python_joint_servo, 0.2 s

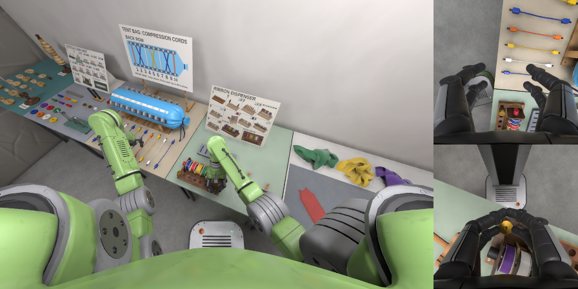R joints -30 -23 77 34 77 -150 5, 306 3 88, -48 -1 -88, -1 100 0, 0, tips 18 -3 146, 18 7 146, -18 17 145, -18 -17 145. L joints 28 -14 68 61 126 135 -96, 466 422 187, 10 13 -99, 96 -28 6, 69, tips 18 43 147, 18 -43 147, -18 -43 147, -18 43 147. Torso joints 807. Base. Head 0 57. Camera 103 2 820, 54 0 -84, 0 -100 0
right.servo_j([-0.528, -0.393, 1.350, 0.599, 1.343, -2.622, 0.087])
right.gripper.move(0.000)
right.move_thumb(0.018, -0.003, 0.146)
right.move_index(0.018, 0.007, 0.146)
right.move_middle(-0.018, 0.017, 0.145)
right.move_ring(-0.018, -0.017, 0.145)
left.servo_j([0.489, -0.249, 1.189, 1.066, 2.191, 2.358, -1.670])
left.gripper.move(0.069)
left.move_thumb(0.018, 0.043, 0.147)
left.move_index(0.018, -0.043, 0.147)
left.move_middle(-0.018, -0.043, 0.147)
left.move_ring(-0.018, 0.043, 0.147)
torso.move(0.807)
base.move(0.000, 0.000, 0.000)
head.move(0.002, 0.999)

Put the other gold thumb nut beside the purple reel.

right.servo_j([-0.529, -0.392, 1.338, 0.606, 1.336, -2.614, 0.080])
right.move_thumb(0.018, 0.011, 0.138)
right.move_index(0.018, -0.014, 0.134)
right.move_middle(-0.018, -0.004, 0.137)
right.move_ring(-0.018, 0.003, 0.137)
left.gripper.move(0.070)
left.move_thumb(0.018, 0.042, 0.147)
left.move_index(0.018, -0.042, 0.147)
left.move_middle(-0.018, -0.042, 0.147)
left.move_ring(-0.018, 0.042, 0.147)
head.move(-0.001, 0.999)
